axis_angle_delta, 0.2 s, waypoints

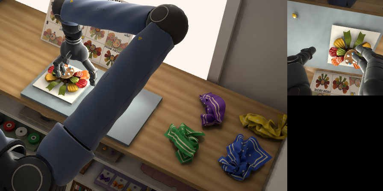R 651 24 100, 0 -4 -100, -9 100 -4, 120, tips 0 -72 177, 15 74 179, -15 67 178. Camera -436 -730 1416, 63 27 -73, 47 -88 8

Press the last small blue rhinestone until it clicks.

position: -0.1 0.0 -0.1; rotation: 0.16 0.94 -0.30 0.1; gripper: 12.0; thumb: 0.0 0.0 0.0; index: 0.0 0.0 0.0; middle: 0.0 -0.1 0.0
